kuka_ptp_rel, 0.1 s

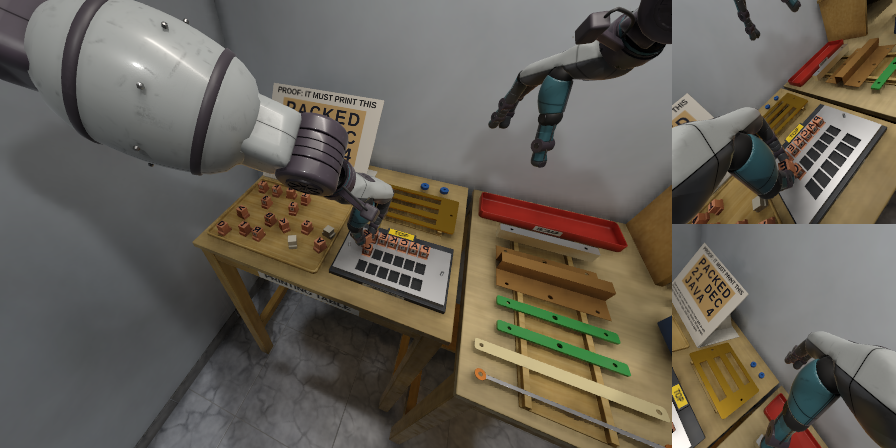R joints 87 65 -28 119 -115 94 -142, 685 -368 257, 0 0 -100, 100 0 0, 119, tips 21 -14 152, 30 130 154, 6 130 155. L joints 148 27 -122 124 60 -40 68, 606 -84 90, 0 1 -100, -70 72 1, 5, tips 22 -40 153, 24 -75 155, 9 -56 79. Torso joints 343. Base. Head -3 46. Camera 243 -3 494, 70 -4 -72, -5 -100 0

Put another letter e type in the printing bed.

R: PTP_REL {A1 0.09, A2 -0.11, A3 -0.07, A4 -0.01, A5 -0.07, A6 0.10, A7 0.03}
L: PTP_REL {A1 -0.66, A2 -0.72, A3 1.10, A4 0.38, A5 -1.01, A6 -3.58, A7 4.74}
L: GRIP(0.0)
